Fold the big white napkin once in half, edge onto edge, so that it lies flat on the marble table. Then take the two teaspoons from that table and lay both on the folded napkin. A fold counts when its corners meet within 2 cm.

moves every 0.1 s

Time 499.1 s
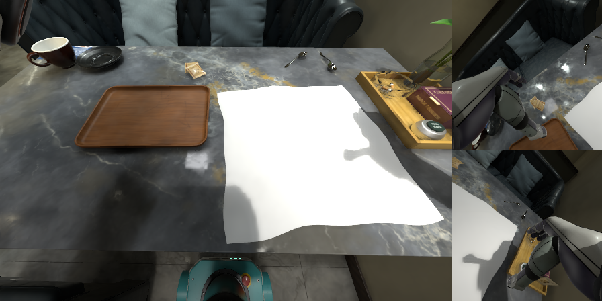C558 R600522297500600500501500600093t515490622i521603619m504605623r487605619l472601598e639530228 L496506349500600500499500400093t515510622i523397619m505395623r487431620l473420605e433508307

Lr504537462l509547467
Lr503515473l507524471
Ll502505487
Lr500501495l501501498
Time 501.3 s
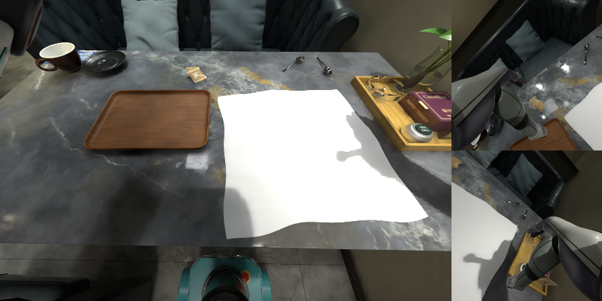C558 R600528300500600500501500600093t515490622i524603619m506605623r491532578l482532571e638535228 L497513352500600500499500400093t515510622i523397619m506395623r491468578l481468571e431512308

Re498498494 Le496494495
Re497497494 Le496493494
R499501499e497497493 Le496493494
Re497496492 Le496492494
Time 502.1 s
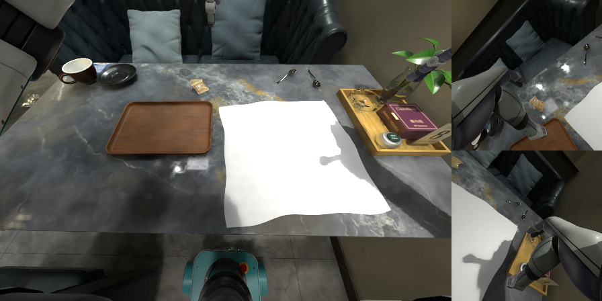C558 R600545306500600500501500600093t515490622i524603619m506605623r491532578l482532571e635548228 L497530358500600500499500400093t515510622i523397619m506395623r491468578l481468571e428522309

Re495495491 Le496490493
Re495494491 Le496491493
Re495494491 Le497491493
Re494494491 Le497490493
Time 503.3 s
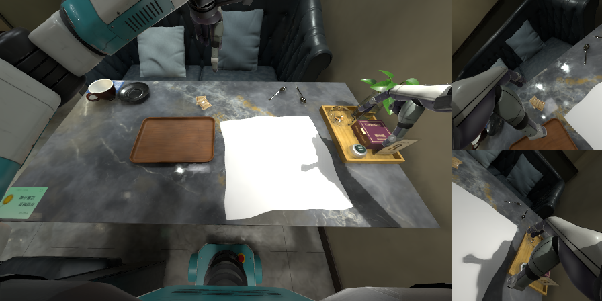C558 R600573313500600500501500600093t515490622i524603619m506605623r491532578l482532571e628566223 L497558365500600500499500400093t515510622i523397619m506395623r491468578l481468571e425536308

Re493489491 Le498488494
Re495491493 Le499490495
Re496493495 Le499493496
Re497494496 Le499494497
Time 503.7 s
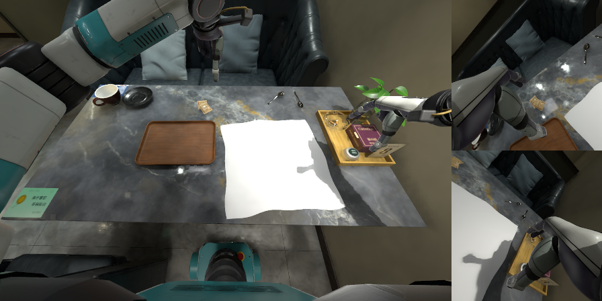C558 R600581315500600500501500600093t515490622i524603619m506605623r491532578l482532571e626570222 L497566367500600500499500400093t515510622i523397619m506395623r491468578l481468571e424540307

R500498500e497494496 L500498500e500494498
R500498500e497495497 L500498500e500495498
Re498496497 Le500496499
R500499499
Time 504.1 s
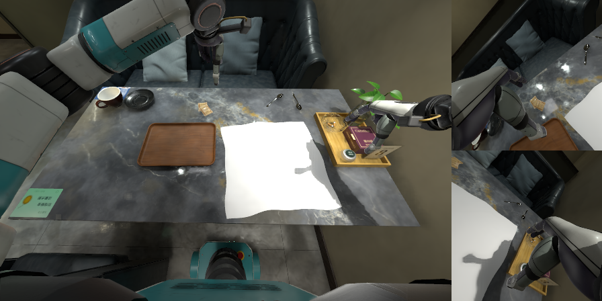C558 R600585316500600500501500600093t515490622i524603619m506605623r491532578l482532571e625571221 L497569367500600500498500400093t515510622i523397619m506395623r491468578l481468571e424542307

hold
R499499500
hold
hold
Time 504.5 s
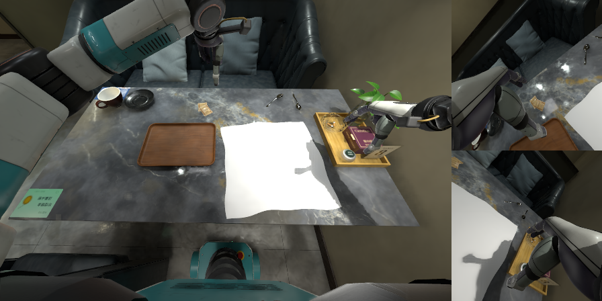C558 R600585316500600500501500600093t515490622i524603619m506605623r491532578l482532571e624571221 L497569367500600500498500400093t515510622i523397619m506395623r491468578l481468571e424542307

hold
R500504502t500503500i500498501m500497500 L502506492500499500500t500497500i500502501m500503500
R500511504500499500500t500507500i500495502m500493500 L504514484t500493500i500506502m500507500
R500517505500498500500t500510500i500492502m500491500 L506521476500499500500t500490500i500508503m500509500
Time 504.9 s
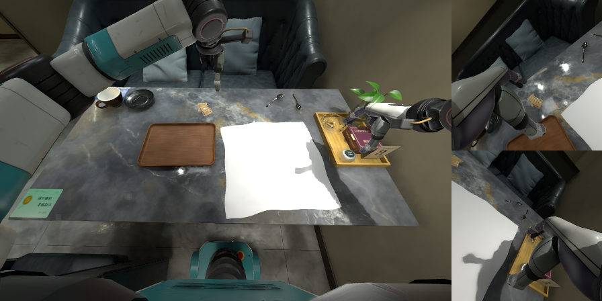C558 R600588317500600500500500600090t515495622i524600620m506600623r491532578l482532571e624572221 L498573363500600500500500400089t515505622i523401620m506400623r491468578l481468571e423544306

R499521506500498500500t500510500i500490503m500490500 L507525471500498500500t500490500i500510503m500510500
R499524508500498500500t500510500i500491502m500489500 L509530466500498500500t500490500i500510502m500511500
R499526510501498500500t500511500i500493501m500489500 L510534463500498500500t500489500i500511501m500511500e499519492
R498528510501498500500t500506500i500492501m500495500 L510535461500498500500t500494500i500503500m500503500r500501499l501500499
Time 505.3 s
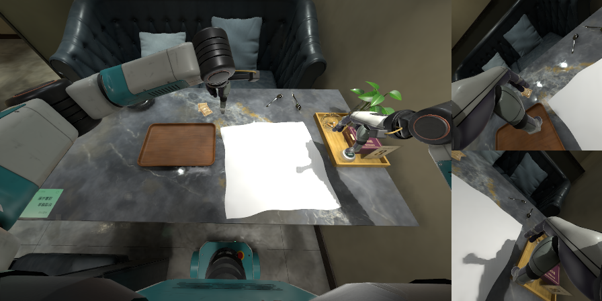C558 R599600321500600500497500600065t515508622i524589623m506587623r491532578l482532571e622575221 L502588348500600500503500400063t515492622i523414623m506413623r491468578l481468571e423553303

R498529509500498500500t500501500m500496500 L509535461500498500500t501479498i500509501m500509499r500501496l501500497
R499529508500498500500t500499500 L510535461499498500500t500503500i500502500m500502500r500501500l501500500
R500529507t500501500i500499500 L510535461499498500500t500504500r500500501
R500529506501498500500i500502500 L510536462500498500500t500504500i500498500m500502500e508523491
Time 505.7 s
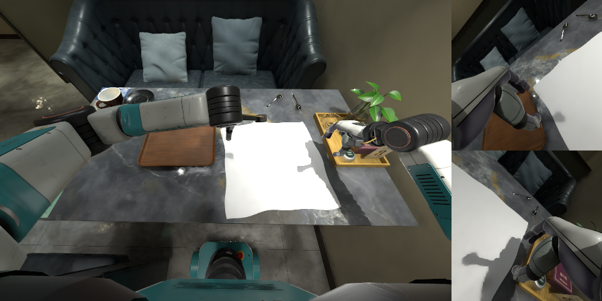C558 R599613324500600500494500600060t515509622i524584623m506585623r491532578l482532571e619579222 L506604331500600500506500400058t515490622i523417623m506416623r492469578l482468570e425564298

R499529505t500511499i499496500m500493499r500499498l501500499 L509538464500498500500t501479496i500509500m500512498r500500497l501500498e508522490
R499529504500498500500t500501500i500501500m500499500r500499500l501500500 L507541470500498500500t500501500i501500500m500499500r499500500l500499501
R499527502500498500500t500505500i500499500m500498500r500499499 L506542476500498500500t499506501i500498500
R500524501t500496500m500503500r499500500l500500501 L504539485t499511501r500500501
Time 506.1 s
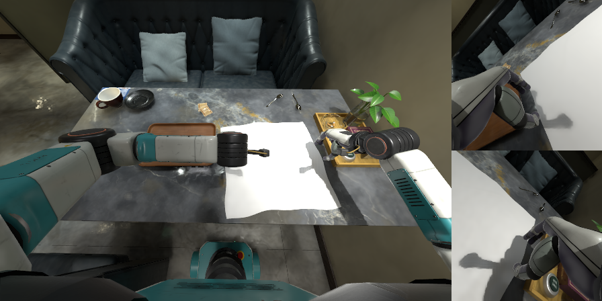C558 R599626326500600500491500600054t515514622i524584623m506582623r491531578l482532570e616583222 L509622319500600500509500400055t515487622i524417623m506417623r491469578l481468570e428574293

R500520500500499500500r500500499 L502533493500499500500e503512492
R500514500t500497500 L500524497l501500500
R500509500 L500516499
R500504500 L500508500
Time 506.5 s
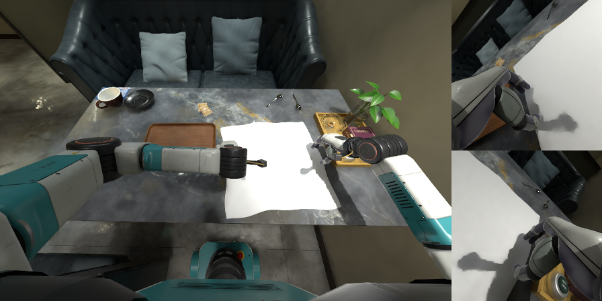C558 R599631326500600500490500600057t515511622i524583623m506584623r491531578l482532570e614585221 L510631318500600500510500400058t515489622i523416623m506416623r491469578l482468570e429578290

Ri500501500
L500500500
hold
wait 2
R500504499 L499504500
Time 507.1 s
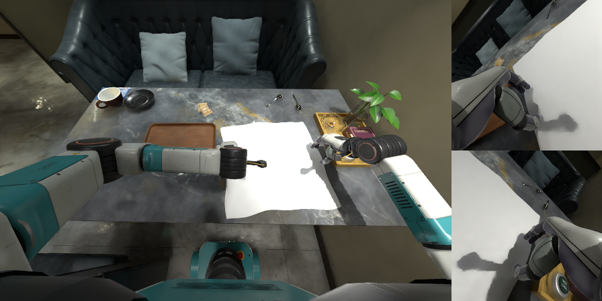C558 R599631326500600500490500600058t515511622i524584623m506584623r491531578l482532570e614585221 L510632318500600500510500400058t515489622i523416623m506416623r491469578l482468570e429578290

R500508499 L499508499
R499511500 L499511499
R499511500 L500511499
R500508499 L500508499
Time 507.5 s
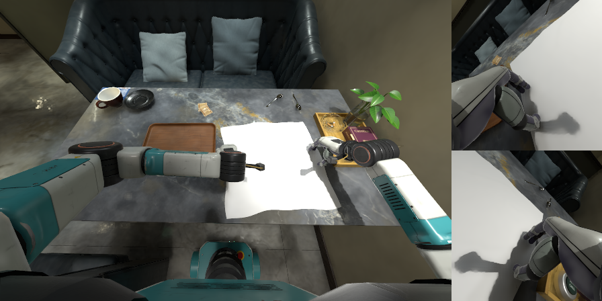C558 R598636326500600500490500600058t515511622i524584623m506584623r491531578l482532570e612586221 L509637317500600500510500400058t515489622i523416623m506416623r491469578l482468570e429580288

R500505499 L500504500
L500502500
R500502500 Lt501492500m500504500r500500499l501500500
Lt502481497i500506500m500510498r500501496l501501497
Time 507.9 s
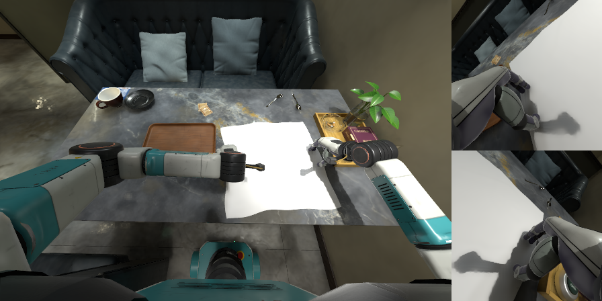C558 R599637326500600500490500600058t515511622i524584623m506584623r491531578l482532570e612586221 L510637317501600500510500400054t515486622i523416623m506417623r492469578l482468570e429580288

L499502500t502472494i499512500m500515497l502501496
Lt502480496i499510500m500511498r500501496
Lt500496500i500504500m500503500r500501496l502500496
Rt499500500m501501501 Li500504499m500502501r500501496l501501496
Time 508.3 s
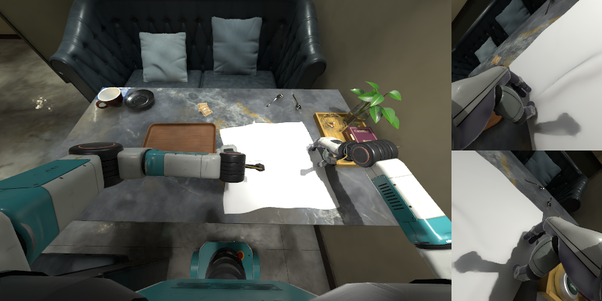C558 R599637326500600500490500600058t515511622i524584623m506584623r491531578l482532570e612586222 L509637318501600501510501400023t516465618i523425624m506429621r492470573l483469565e429580288

Lt499503502i500506499m500504501r500501496l501501496
Lt499502502i500505499r500501496l501501496
Lt499503502i500502500m500502501r500501496l501500498
Lr500500497l500499500
Rm500502500 L500502500r500499499l500499502
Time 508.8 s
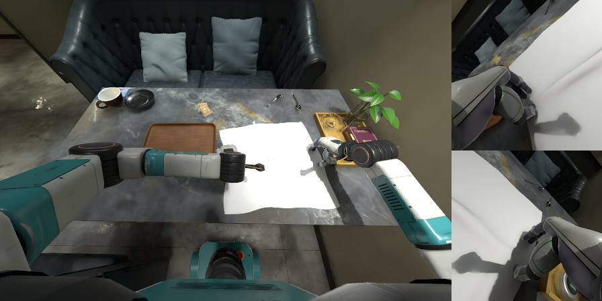C558 R599637326500600500491500600058t515511622i524584623m507584623r491531578l482532570e612586221 L509637318501600501510501400021t516467620i523429623m506433622r492471569l483469561e429581288

Rt500502500i500501500m500499500 Lt499503501r500499500l500499503
Ri500499500m500498500 Lt499507501i501498500m501496501r500499502l500500503
Lt499514502i501493500m501489501r499499506l500500505
R500503499t500502500 Lt500518502i500490500m500485501r499499507l499499508
Ri500499500 Lt500518502i500492500m500486501
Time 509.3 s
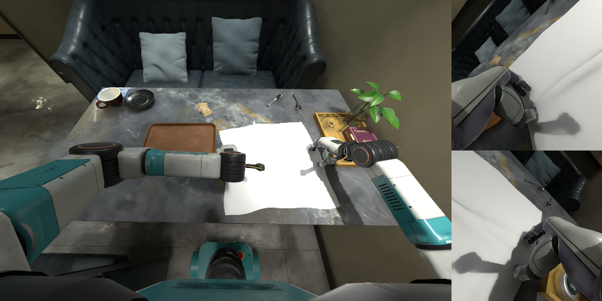C558 R599637326500600500490500600056t515512622i524583623m507583623r491531578l482532570e612586221 L510637318501600501510501400038t515476621i524421623m506424622r491469576l482469568e429580288

Lt500517501m500488500r500499503
Rt500499500 Lt500515501m500492500l500499502
Lt500513500m500496500
Ri500499500 Lt500507501m500501500
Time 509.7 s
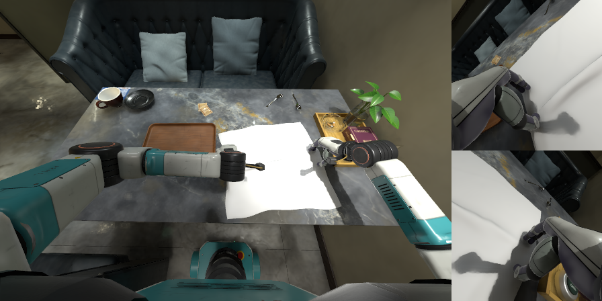C558 R599637326500600500490500600056t515512622i524583623m507582623r491531578l482532570e612586221 L510637318501600500510500400057t515489621i524418623m506415623r491469579l482468570e429580288

R500503499500500500500 Lt500496500i500503500m500505500r500501498l501500499
Lt501488500i500506500m500507500r500501496l501501496
Rt500503500i500502500m499498500 Lt501487499i499506500m500507499l502501496
Rt500509499i500499500m499495499r500499497l501500498 Lt501488499i499506500m500506499r500501496l502501496
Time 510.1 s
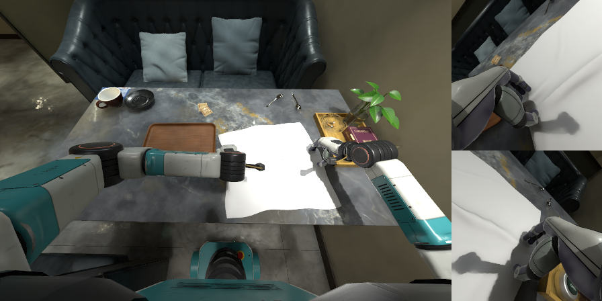C558 R599637326500600500490500600055t515512622i524583623m506582623r492531578l482532570e612586221 L510637318501600500510500400040t516478621i523424623m506422622r492469575l483469566e429580288

Rt501514499i500496500m500492499r500499496l502499496 Lt500494500r500501496l502500496
Rt501513499m500493499r500499496 Lt500500501l501500497
Rt501509499i500496500m500495499r500499496l502500496 Li501500500m500500501
Rt500505499i500496500m500497500r500499496l502500496 Lt500505501i501497500m500498501r500500502l500500502
